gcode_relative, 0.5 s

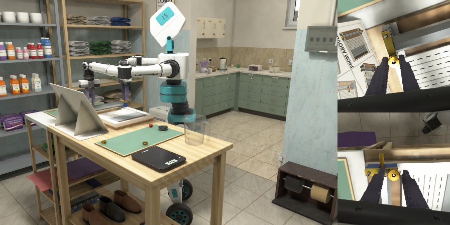R 393 65 104, 0 1 -100, -63 78 0, 38. L 581 281 110, 0 1 -100, -77 -64 -1, 23. Base. Camera -92 2108 572, 8 -96 -26, -100 -8 1

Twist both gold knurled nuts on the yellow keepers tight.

T1 G91 G1 X0.0 Y-0.4 Z0.1 A0.0 B0.0 C-2.5 S17.0
T2 G91 G1 X0.0 Y-0.5 Z-1.6 A0.0 B0.0 C0.0 S13.6
